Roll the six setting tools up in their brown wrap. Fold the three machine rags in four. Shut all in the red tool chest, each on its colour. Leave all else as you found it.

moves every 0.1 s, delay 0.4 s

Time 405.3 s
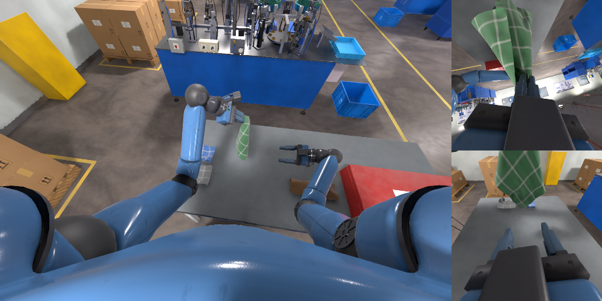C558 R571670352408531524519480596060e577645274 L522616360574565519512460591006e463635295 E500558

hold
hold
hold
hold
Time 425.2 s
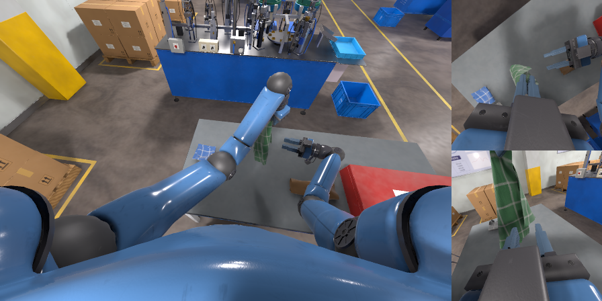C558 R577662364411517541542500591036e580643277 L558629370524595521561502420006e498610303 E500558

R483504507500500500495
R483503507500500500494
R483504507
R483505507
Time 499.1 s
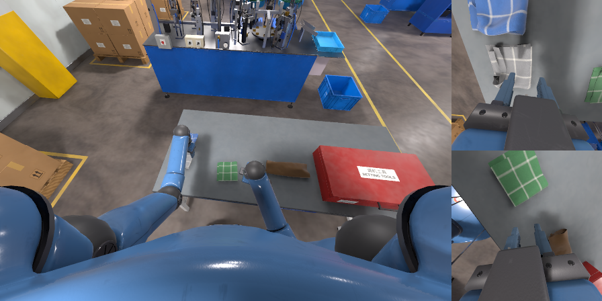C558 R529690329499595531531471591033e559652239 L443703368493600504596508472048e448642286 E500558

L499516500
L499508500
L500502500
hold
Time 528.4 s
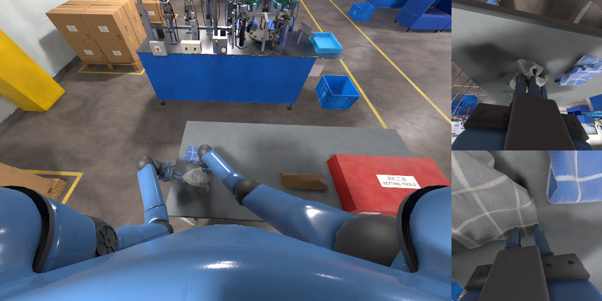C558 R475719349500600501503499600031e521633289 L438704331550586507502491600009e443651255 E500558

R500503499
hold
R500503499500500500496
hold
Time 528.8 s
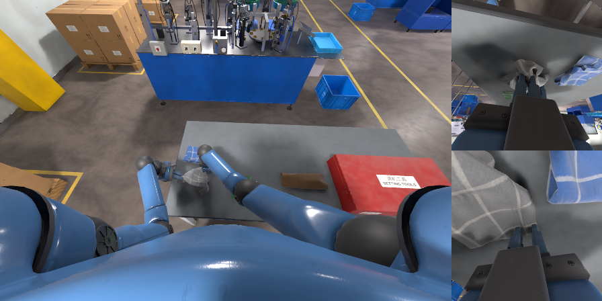C558 R475719348500600501503499600023e521633289 L438704331550586507502491600009e443651255 E500558

hold
hold
R501503499500500500496
hold
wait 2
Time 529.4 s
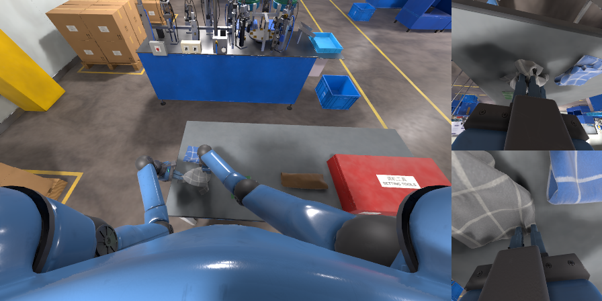C558 R475719349500600501503499600019e521633289 L438704331550586507502491600009e443651255 E500558

R500503499500500500496
hold
hold
hold
R501503500499500500497
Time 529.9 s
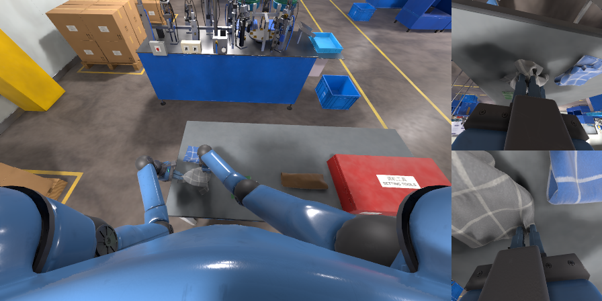C558 R475719349500600501503499600015e521633289 L438704331550586507502491600009e443651255 E500558

hold
hold
R500503499
R500503499500500500497
hold
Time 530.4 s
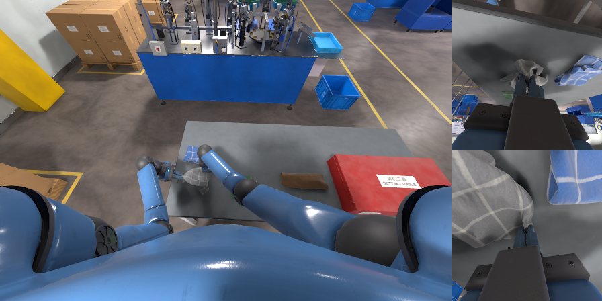C558 R475719349500600501503499600007e521633290 L438703331550586507502491600009e443651256 E500558

hold
hold
R501503499500500500497
hold
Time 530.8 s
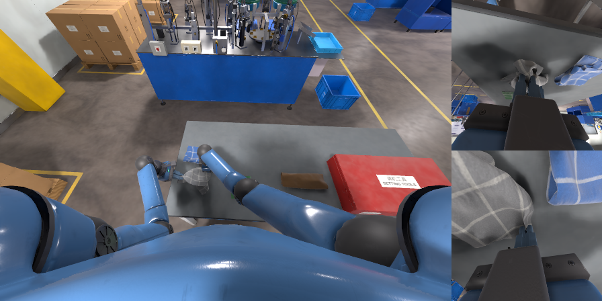C558 R475719349500600500503500600003e521633290 L438703331550586507502491600009e443651255 E500558

hold
hold
hold
hold
L500500500500500500521
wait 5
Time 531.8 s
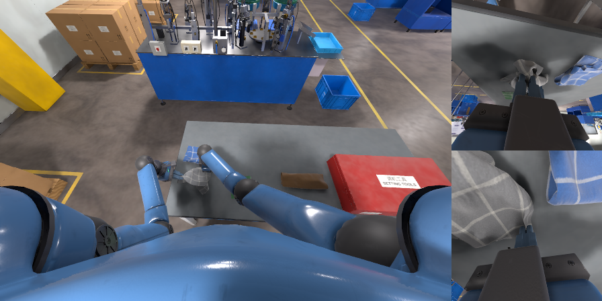C558 R475719349500600501503499600002e521633290 L438703331550586507502491600009e443651255 E500558

hold
hold
hold
hold
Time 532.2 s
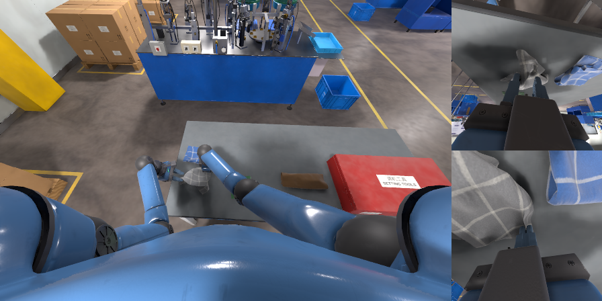C558 R475719349500600501503499600002e521633290 L438703331550586507502491600030e443651255 E500558

R502500500500501501500 L496494500
R503495501501502502500 L492487500
R505490502501503502500 L491483500
R508488503502505502500 L493481499
R509490505502506503500 L495482498501502502500
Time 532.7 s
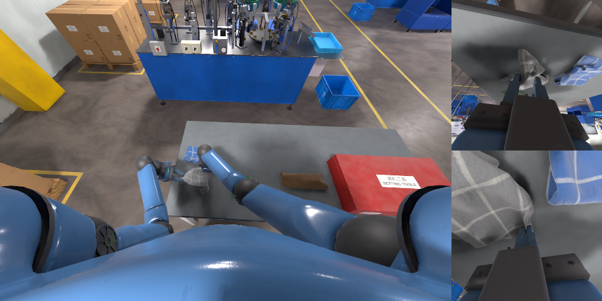C558 R475719349500600501503499600002e521633290 L437703331550586507502491600030e443651255 E500558

R510494505501507503500 L498485498502503503500
R511496506501508504500 L501488499503506506500
R513498507501510504500 L503490499505508508500
R515498509501511504500 L507491499506509509500
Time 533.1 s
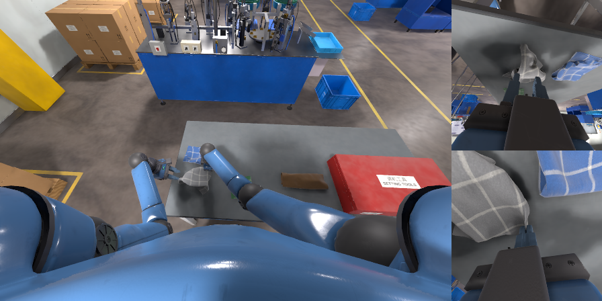C558 R478715350496600503509497600002e525637286 L434695331550586507502490600030e442651256 E500558

R517498509501510504500 L509492499506509509500
R518498510502510505500 L510492499505509509500
R518500510502510505500 L512494498505509509500
R517501511501511504500 L512497499506510509500
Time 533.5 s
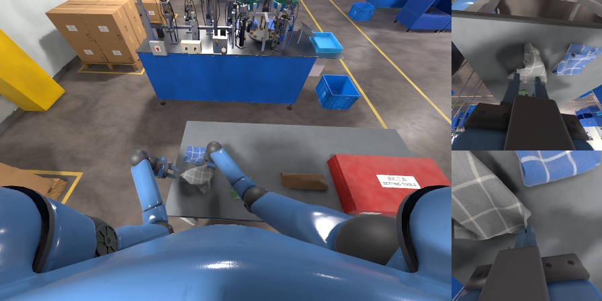C558 R483714353491599505523497597002e530639284 L434690330541591508513485598030e443651255 E500558

R516500511501511504500 L511499498505510509500
R516500510501510504500 L511499498504510508500
R517500510500509504500 L511500498503511508500
R516499509500509504500 L512500498502512508500
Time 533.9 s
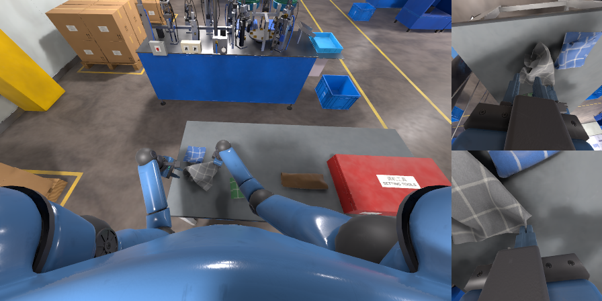C558 R491713357485598509538497592002e536642282 L439687330529595511529480594030e446652251 E500558

R517499509500510505500 L513499498502512507500
R517500509500510505500 L514499497502511507500
R517500509500509504500 L515500496502511507500
R516500508500509503500 L514500496502511507500
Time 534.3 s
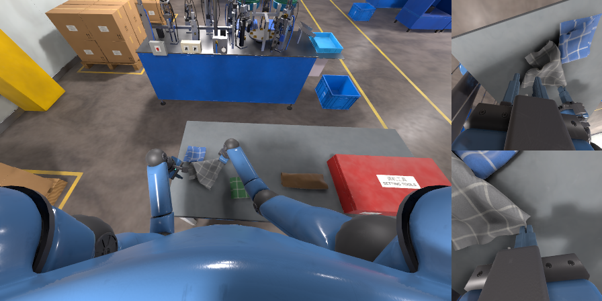C558 R498713362480597512552500585002e540643282 L444687329518598512547480586030e448652247 E500558

R515500507500508503500 L512499497501509506500
R511500506500506503500 L509499498501507505500
R508500504500504502500 L507500499501505503500
R504500502500502501500 L503500499501503501500
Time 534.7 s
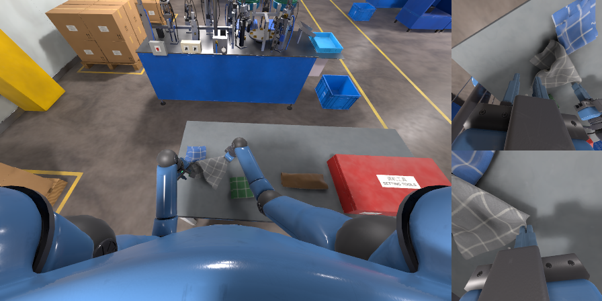C558 R505713366476596515564504577002e544643282 L450687328509599513564484575030e448652244 E500558

L501500499500501500500
hold
hold
L508504500499497500500
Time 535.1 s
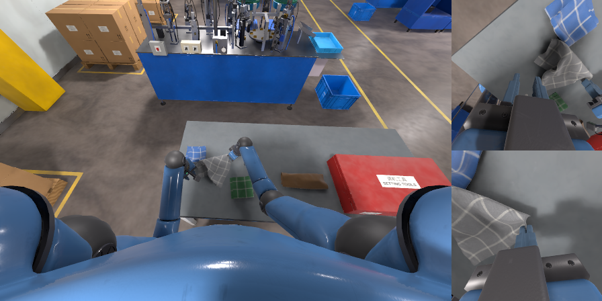C558 R510713368473595517570506572002e546644282 L454687327504599514572488568030e448652243 E500558

L517509499498493499500
L525512499497489499500
L530514500497487499500
L532516499497487498500
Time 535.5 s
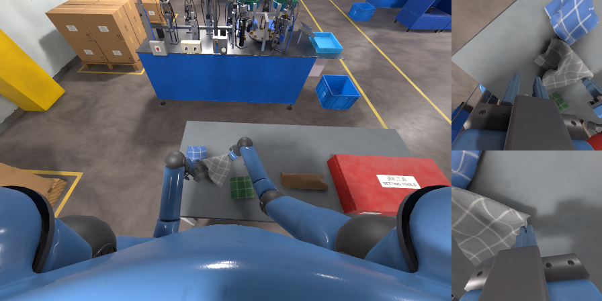C558 R510713368473595517570507571002e546644282 L455687327504599514572488569030e448652243 E500558

L531517498497487498500
L530517500496489499500
L529518502497491500500
L528519501497492501500
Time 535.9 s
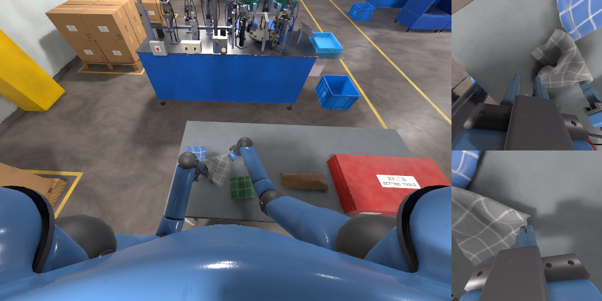C558 R510713368473595517570506571002e546644282 L466693327503599510559490580030e448652245 E500558

L528520500497493501500
L526519500497494500500
L523516500498495500500
L518512500499496500500
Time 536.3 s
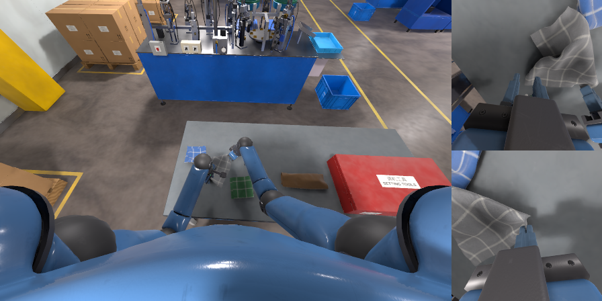C558 R510713368473595517570506571002e546644282 L480701327502600505544495589030e450652250 E500558

L512509501499497500500
L506505501
hold
hold
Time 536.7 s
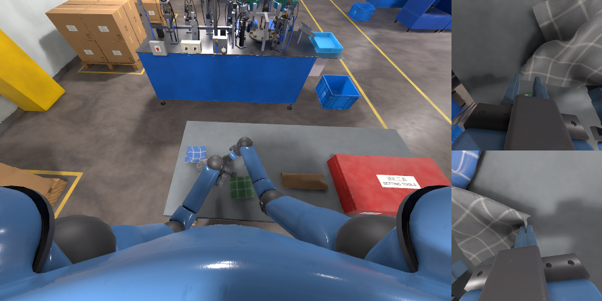C558 R510713368473595517570507572002e546644282 L491709327500600501536499593030e454651255 E500558

hold
R499499499 L500504500
R499499498 L501508501
R499499497 L502510502
R499500497 L503510502
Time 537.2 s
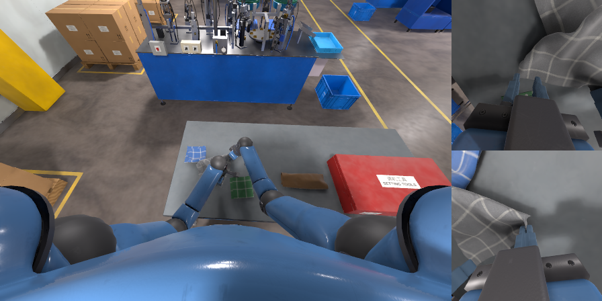C558 R510714368473595517570507572002e546644282 L493711328500600500534500594030e455651257 E500558

R498500497 L502510501
R498500497 L501509500
L501505500
hold
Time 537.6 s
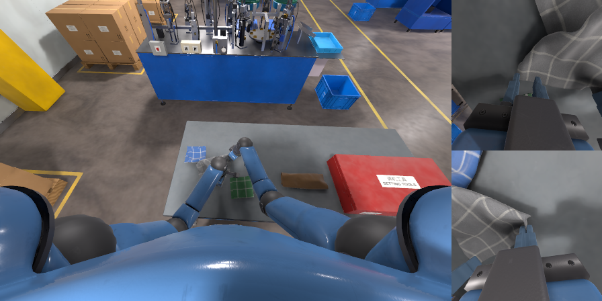C558 R510713368473595517570507571002e546644282 L494714328500600500535500594030e456651258 E500558

L500500500
hold
hold
L500500500
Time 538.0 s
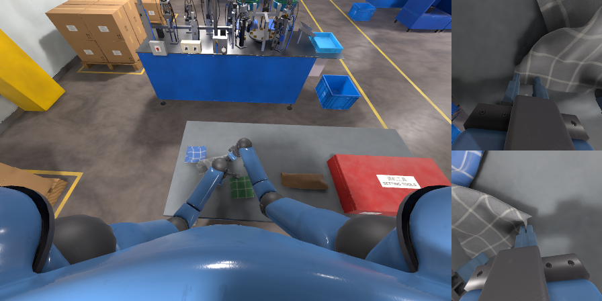C558 R509713367473595517570506572002e546644281 L494718329500600500535500594030e456651259 E500558

L500501500
L500502500
L500502500
L500502500
L500503500
L500503500
hold
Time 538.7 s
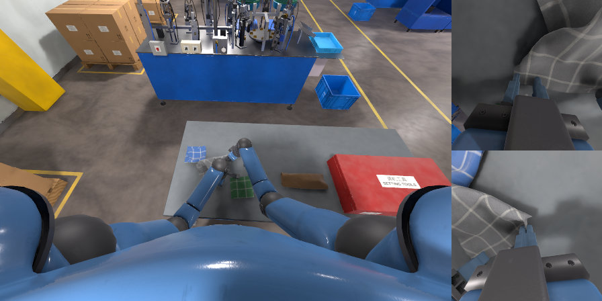C558 R509713367473595517570507572002e546644281 L494719329500600500535500594030e456651259 E500558

L500503500500500500496
hold
hold
hold
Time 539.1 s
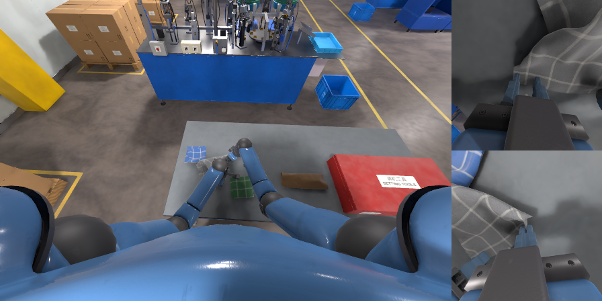C558 R509713367473595517570506572002e546644281 L494719329500600500535499594030e456651260 E500558

L499502499
hold
L500503500500500500496
hold
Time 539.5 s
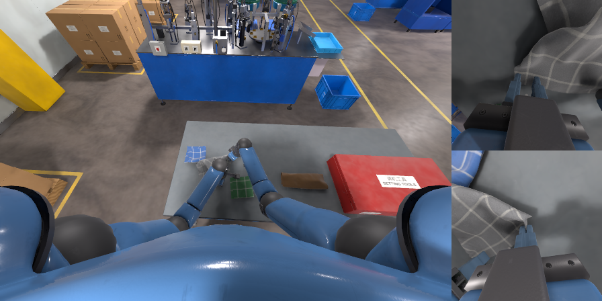C558 R509713367473595517570506572002e546644281 L494719329500600500535499594026e456651259 E500558

L499502499
hold
L499503499500500500497
hold
L499503499500500500497
L499503500499500500490
